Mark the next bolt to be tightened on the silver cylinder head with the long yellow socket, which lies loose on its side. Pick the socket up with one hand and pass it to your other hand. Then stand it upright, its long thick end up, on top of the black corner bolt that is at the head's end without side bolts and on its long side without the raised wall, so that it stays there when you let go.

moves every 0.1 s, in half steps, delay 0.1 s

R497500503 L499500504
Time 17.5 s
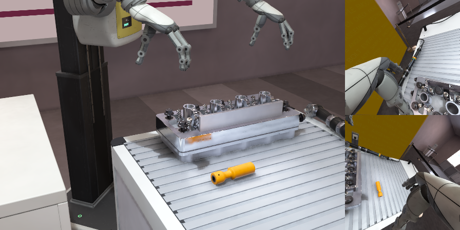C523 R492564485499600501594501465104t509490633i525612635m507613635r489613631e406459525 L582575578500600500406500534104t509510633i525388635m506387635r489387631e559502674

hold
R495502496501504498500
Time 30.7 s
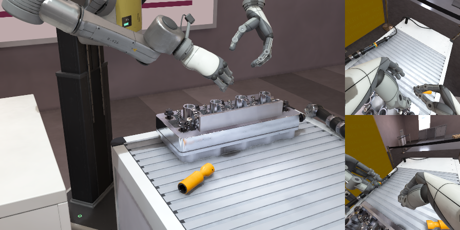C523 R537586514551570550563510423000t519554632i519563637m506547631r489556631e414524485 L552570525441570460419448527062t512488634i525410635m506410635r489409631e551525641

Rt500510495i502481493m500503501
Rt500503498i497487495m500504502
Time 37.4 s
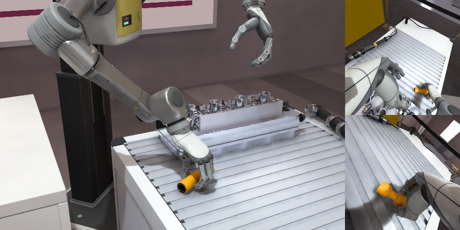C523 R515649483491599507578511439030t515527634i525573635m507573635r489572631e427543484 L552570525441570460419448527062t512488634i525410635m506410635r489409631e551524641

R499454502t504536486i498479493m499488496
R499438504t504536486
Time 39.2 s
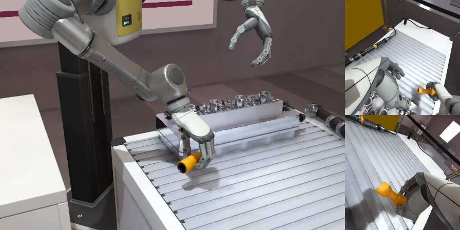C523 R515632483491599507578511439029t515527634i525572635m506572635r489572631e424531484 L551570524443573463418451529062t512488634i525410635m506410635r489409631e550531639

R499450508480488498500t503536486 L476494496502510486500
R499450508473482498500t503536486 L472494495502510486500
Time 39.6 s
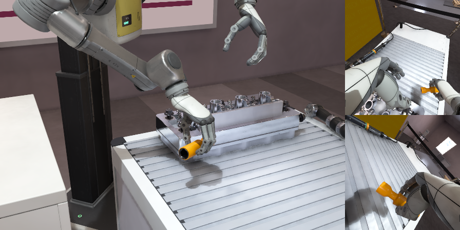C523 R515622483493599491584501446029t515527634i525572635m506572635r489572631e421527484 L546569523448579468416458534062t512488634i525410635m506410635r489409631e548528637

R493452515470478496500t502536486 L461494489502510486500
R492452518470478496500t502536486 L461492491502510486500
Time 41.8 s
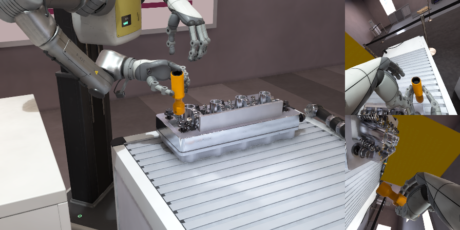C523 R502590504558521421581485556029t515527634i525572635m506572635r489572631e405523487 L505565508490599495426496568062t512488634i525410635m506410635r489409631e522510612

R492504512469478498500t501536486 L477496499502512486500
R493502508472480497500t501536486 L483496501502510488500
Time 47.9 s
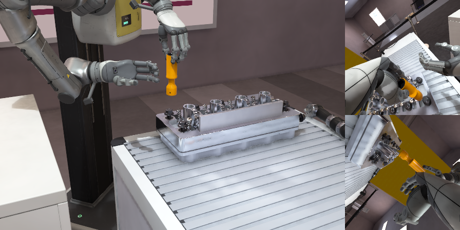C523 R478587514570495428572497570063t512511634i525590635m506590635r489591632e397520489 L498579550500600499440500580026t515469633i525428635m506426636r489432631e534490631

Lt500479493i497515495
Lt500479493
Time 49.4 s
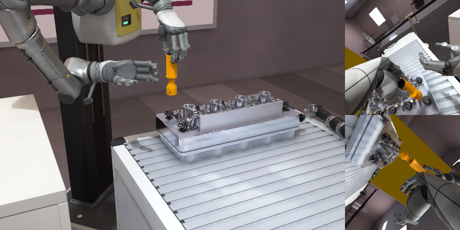C523 R478587514569495428572497570063t512511634i525590635m506590635r489591632e397520489 L498579550500600500440500580027t515470633i525428635m506427635r489432631e534490631

L492518504t500478493
L489534507498500499500t500478493
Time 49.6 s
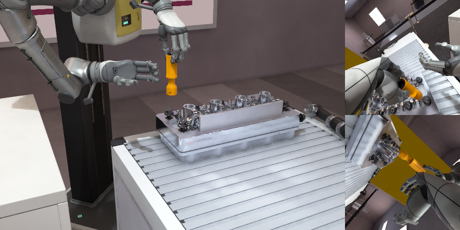C523 R478587514569495428572497570063t512511634i525590635m506590635r489591632e397520489 L498579550500600500440500580027t515470633i525428635m506427635r489432631e534490630

L489550509t500478493
L489552509498500499500t500478493
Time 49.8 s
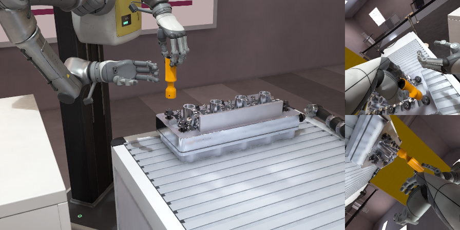C523 R478587514569495428572497570063t512511634i525590635m506590635r489591632e397520489 L497583550500600500440500580027t515470633i525428635m506427635r489432631e534492629

L491542508t500478493
L494526506t500478493
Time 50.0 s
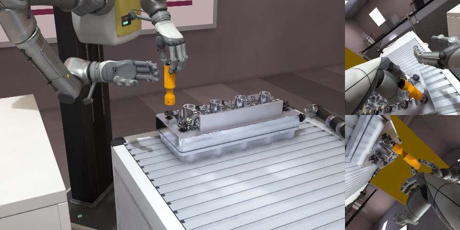C523 R478587514569495428572497570063t512511634i525590635m506590635r489591632e397520489 L496589551500600499440501580027t515470633i525428635m506427635r489432631e533495627

L496512505t500478493
L499506504t500478493
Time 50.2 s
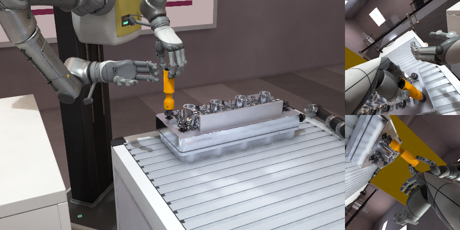C523 R478587514569495428572497570063t512511634i525590635m506590635r489591632e397520489 L495592551500600499440501580027t515470633i525428635m506427635r489432631e533497626

L499502504t500478493
L499500504t500478493
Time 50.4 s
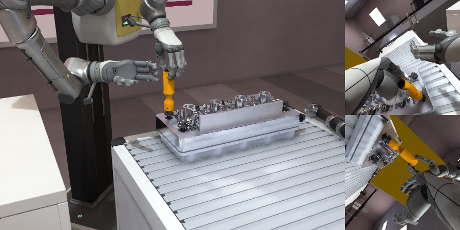C523 R478587514569495428572497570063t512511634i525590635m506590635r489591632e397520489 L495593551500600499440501580027t515470633i525428635m506427635r489432631e533498625

Lt500478493m500509497
Lt500478493
Lt500478493
Lt500478493
Lt499478493
Lt499478493
Lt499478493
Lt499478493
Lt499478493
Lt499478493
L499502504t499478493
Lt499478493
Lt499476492i498515495
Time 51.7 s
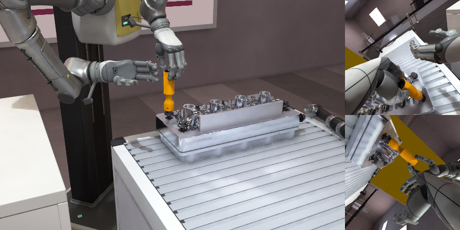C523 R478587514569495428572497570063t512511634i525590635m506590635r489591632e397520489 L495593551500600499440501580027t515470633i525428635m506427635r489432631e533498625

Lt500473490i498517494m500511496
Lt501469488i498519493m500512495
Lt500472490i498517494m500511496
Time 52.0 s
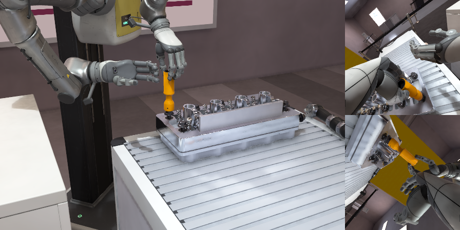C523 R478587514569495428572497570063t512511634i525590635m506590635r489591632e397520489 L495593551500600499440501580026t515470633i525429635m506427635r489432631e533498625

Lt500488497i499507498m500504499
L497502501500498500500t500501500i499500500m500499500
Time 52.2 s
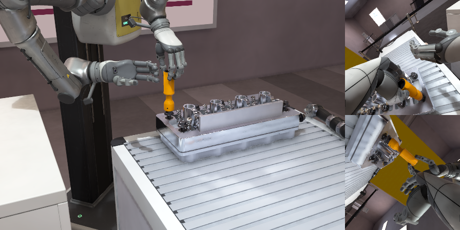C523 R478587514569495428572497570063t512511634i525590635m506590635r489591632e397520489 L495593551500600499440501580026t515470633i526429635m506427635r489432631e533498625

Li499499500r500499500
Lt500501500i499499500m500499500r500498500
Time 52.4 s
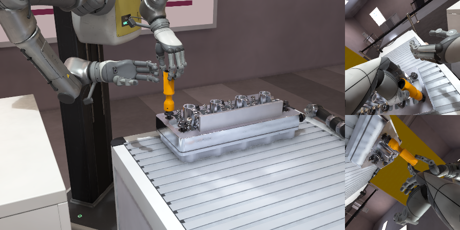C523 R478587514569495428572497570063t512511634i525590635m506590635r489591632e397520489 L495593551500600499440501580029t515472634i526428635m506426635r489432631e533498625

L499500504i500499500m500499500
Lt500501500i500498500m500498500r500497500
Lt499506500i500494500m500494500r500493500
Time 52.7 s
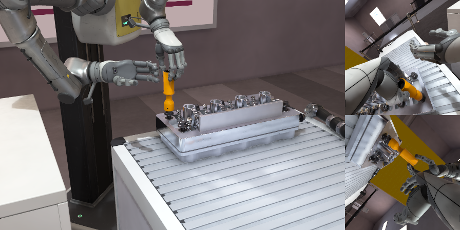C523 R478587514569495428572497570063t512511634i525590635m506590635r489591632e397520489 L495593551500600499440501580031t515473634i525426635m506425635r489430631e533498625

L499500504t498511500i500490500m500491500r500488500
Lt498512500i500489500m500490500r500488500
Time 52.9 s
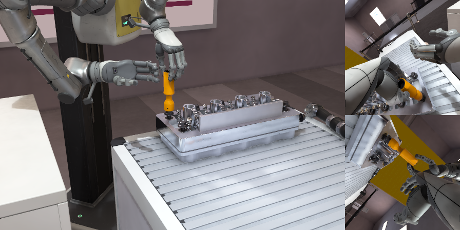C523 R478587514569495428572497570063t512511634i525590635m506590635r489591632e397520489 L495593551500600499440501580035t515474634i525424635m506422635r489428631e533498625

L499498504t498511500i500489500m500490500r500487500
L499484504t499508500i500491500m500492500r500488500
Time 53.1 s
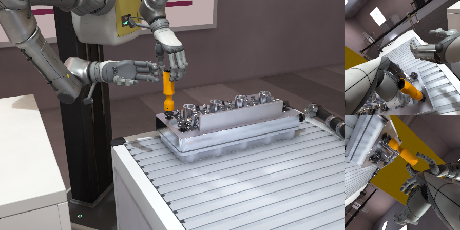C523 R478587514569495428572497570063t512511634i525590635m506590635r489591632e397520489 L495593551500600499440501580050t513482634i525417635m506416636r489419631e533498625

L499466504
L499436502
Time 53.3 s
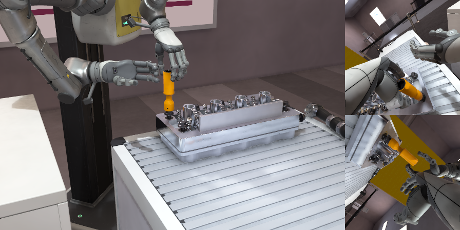C523 R478587514569495428572497570063t512511634i525590635m506590635r489591632e397520489 L495592551500600499440501580062t512488634i525410635m506410636r489411632e533497625

L497408501
L497408503
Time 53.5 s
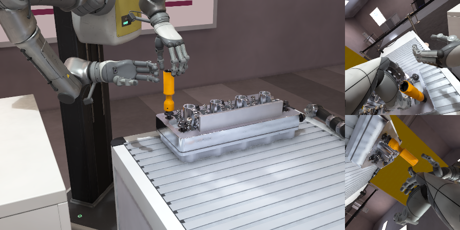C523 R478587514569495428572497570063t512511634i525590635m506590635r489591632e397520489 L495586551500600499440501580066t512490634i525408635m506408636r489407631e533494627

L497424503
L499454504
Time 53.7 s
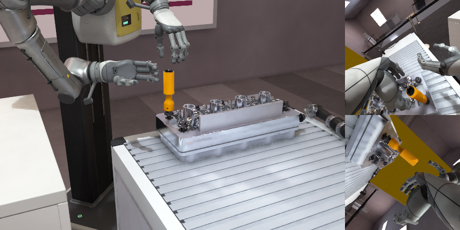C523 R478587514569495428572497570063t512511634i525590635m506590635r489591632e397520489 L495576551500600499440501580066t512490634i525408635m506408636r489407631e533488631

L499478504
hold
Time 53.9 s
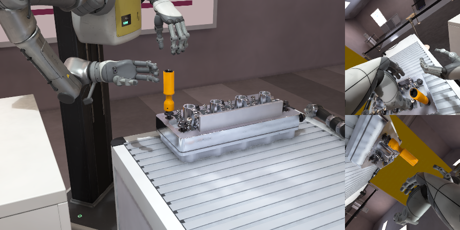C523 R478587514569495428572497570063t512511634i525590635m506590635r489591632e397520489 L495570551500600499440501580066t512490634i525408635m506408636r489407631e533485632

hold
hold
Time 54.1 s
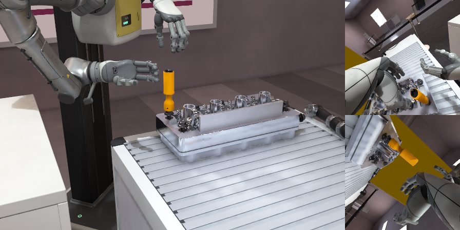C523 R478587514569495428572497570063t512511634i525590635m506590635r489591632e397520489 L495570551500600499440501580066t512490634i525408635m506408636r489407631e533484633

hold
hold
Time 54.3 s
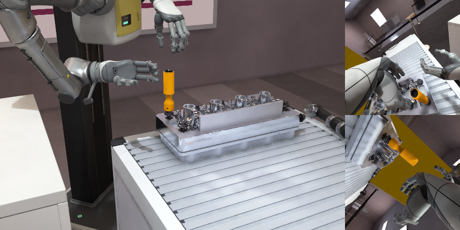C523 R478587514569495428572497570063t512511634i525590635m506590635r489591632e397520489 L495570551500600499440501580066t512490634i525408635m506408636r489407631e533484633

hold
hold
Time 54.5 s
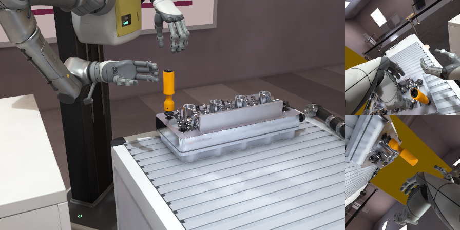C523 R478587514569495428572497570063t512511634i525590635m506590635r489591632e397520489 L495570551500600499440501580066t512490634i525408635m506408636r489407631e533484633

hold
hold
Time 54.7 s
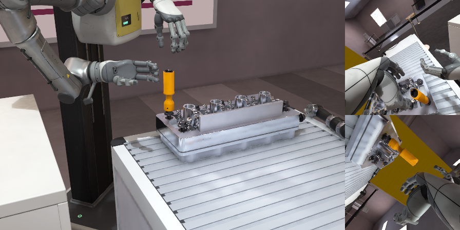C523 R478587514569495428572497570063t512511634i525590635m506590635r489591632e397520489 L495570551500600499440501580066t512490634i525408635m506408636r489407631e533484633

hold
hold
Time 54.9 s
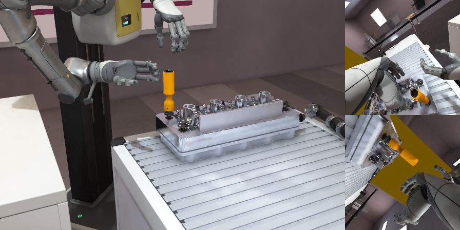C523 R478587514569495428572497570063t512511634i525590635m506590635r489591632e397520489 L495570551500600499440501580066t512490634i525408635m506408636r489407631e533484633

done
